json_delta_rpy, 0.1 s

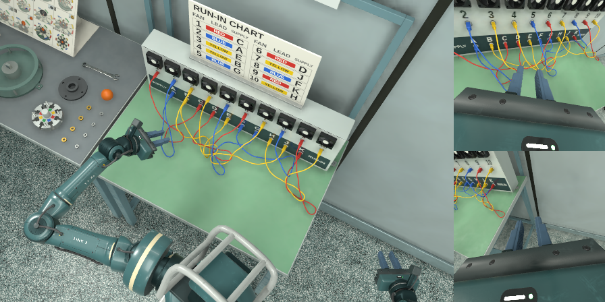R 419 -407 210, 75 39 -53, 46 -89 0, 24. L 441 409 215, 76 -38 -53, -45 -89 0, 24. Base. Camera -105 -54 1593, 40 16 -90, 46 -89 4

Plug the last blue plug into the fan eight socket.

{}
